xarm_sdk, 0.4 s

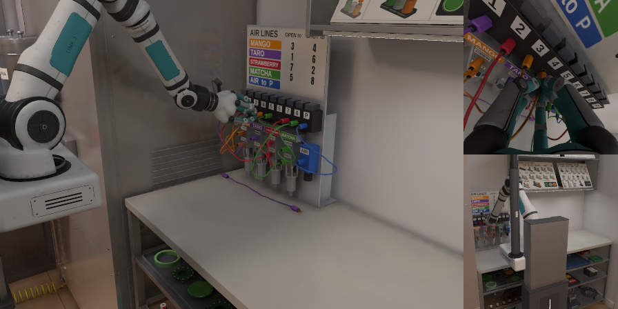R 752 116 281, 93 -11 -35, -16 -98 -11, 5, tips 0 -12 148, 10 -4 147, 5 7 146, -7 9 148, -9 -4 147. Base. Camera -90 -938 594, 55 77 -32, 81 -59 0
arm.set_servo_cartesian([751.9, 116.4, 281.3, -162.9, -68.6, -25.3])
arm.set_gripper_position(28)
arm.move_thumb(0.0, -12.2, 148.4)
arm.move_index(9.7, -3.7, 147.1)
arm.move_middle(4.9, 7.2, 145.9)
arm.move_ring(-6.8, 8.7, 147.7)
arm.move_little(-9.2, -4.3, 146.9)
base.move(0.0, 0.0, 0.0)

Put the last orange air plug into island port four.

arm.set_servo_cartesian([760.9, 116.7, 282.0, -162.8, -68.1, -25.3])
arm.set_gripper_position(0)
arm.move_thumb(0.0, -8.4, 146.8)
arm.move_index(4.1, -1.4, 144.0)
arm.move_middle(2.7, 3.7, 143.7)
arm.move_ring(0.5, -0.7, 141.1)
arm.move_little(-3.4, -1.0, 143.6)
base.move(0.2, 0.0, 0.0)
